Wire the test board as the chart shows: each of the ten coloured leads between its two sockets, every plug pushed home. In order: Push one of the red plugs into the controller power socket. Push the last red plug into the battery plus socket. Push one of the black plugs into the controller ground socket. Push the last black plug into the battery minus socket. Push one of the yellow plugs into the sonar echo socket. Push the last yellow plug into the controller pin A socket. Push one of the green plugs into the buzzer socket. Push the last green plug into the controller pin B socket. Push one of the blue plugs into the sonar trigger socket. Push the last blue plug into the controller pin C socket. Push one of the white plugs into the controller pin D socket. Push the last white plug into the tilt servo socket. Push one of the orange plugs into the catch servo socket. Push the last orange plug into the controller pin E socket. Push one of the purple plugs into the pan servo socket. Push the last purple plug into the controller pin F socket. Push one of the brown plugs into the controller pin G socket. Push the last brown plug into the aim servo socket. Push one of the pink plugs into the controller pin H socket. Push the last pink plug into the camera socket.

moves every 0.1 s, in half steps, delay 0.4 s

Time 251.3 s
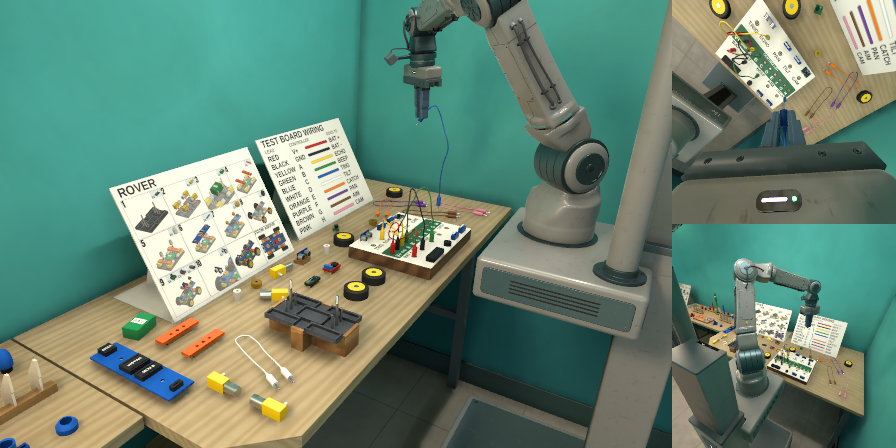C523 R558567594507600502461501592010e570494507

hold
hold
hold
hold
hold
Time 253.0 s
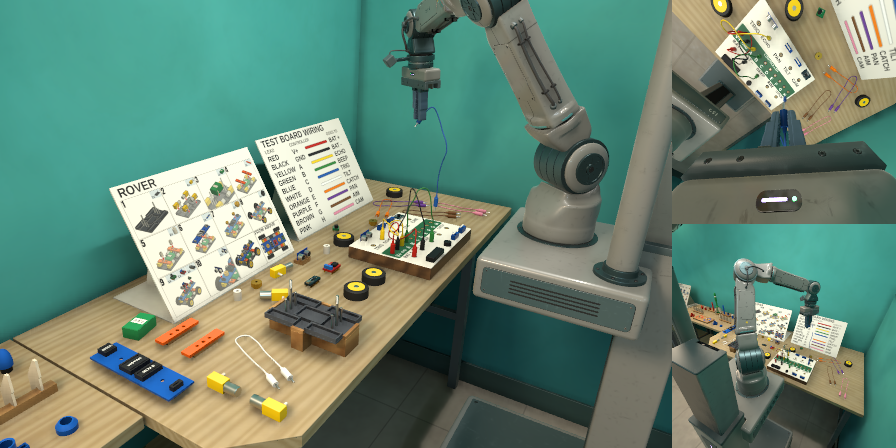C523 R556568593506600503456501590010e570494507

R482542489503470497500e470522482
R477548484506472493500e467526475
R477552479508474492500e476522473
R478556475511476490500e477524463
R475560469516480488500e473530454
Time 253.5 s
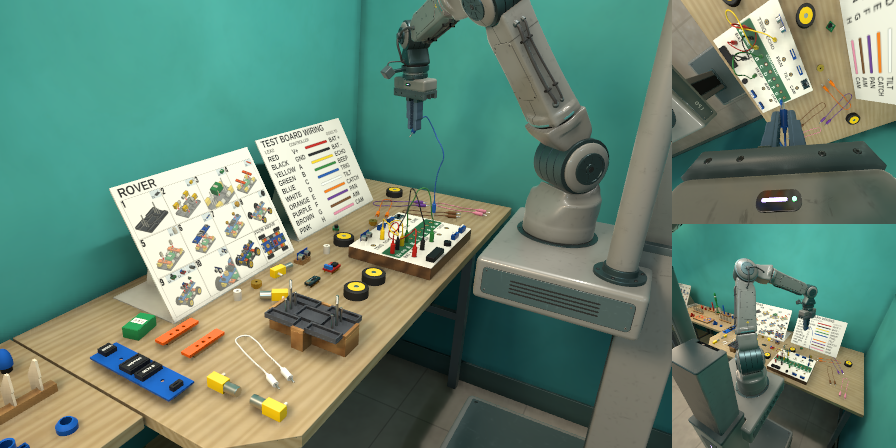C523 R553575592506600504439500579010e570494507

R471562461521486483500e465544435
R464562455524490481500e459560421
R460562448526494478500
R457564445531498477500
R456564441531500477500
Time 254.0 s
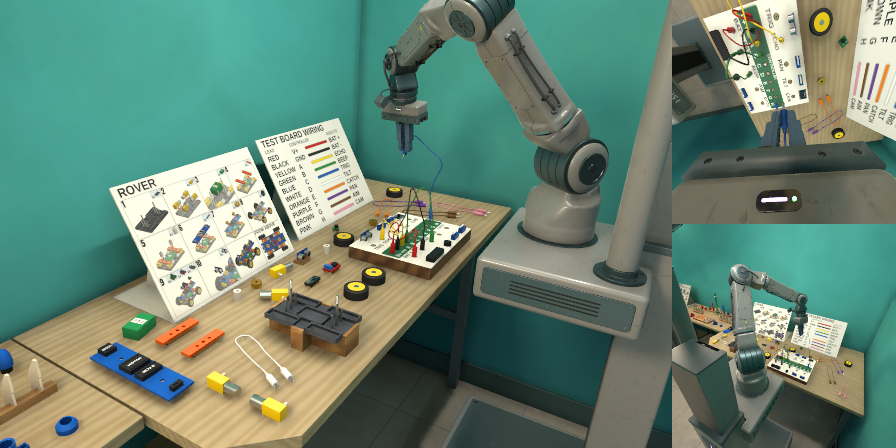C523 R547589587512598514423500564010e563501499

R455564443531500477500
R460564448528500479500
R465568453524498481500
R470570463518498486500
R478572474513500491500
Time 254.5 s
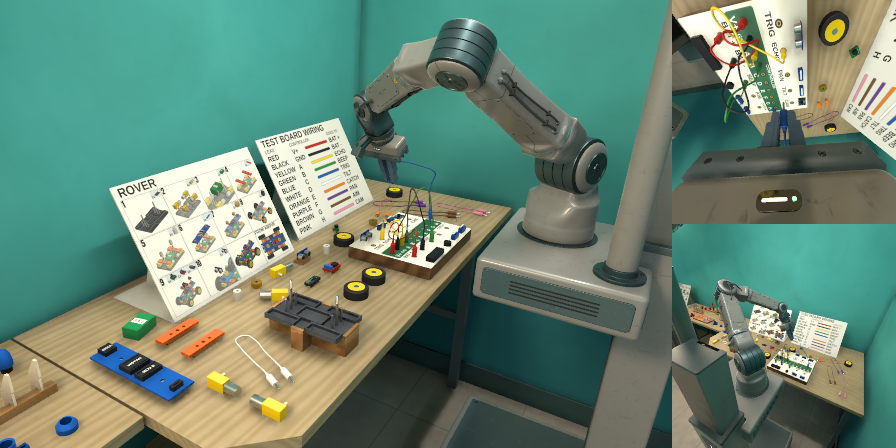C523 R537605573529588538420500561010e552522475

R488570484507500496500
R494566492503500497500e489558493
R499552498e490544499
R498540499500500500500e494528500
R500524500
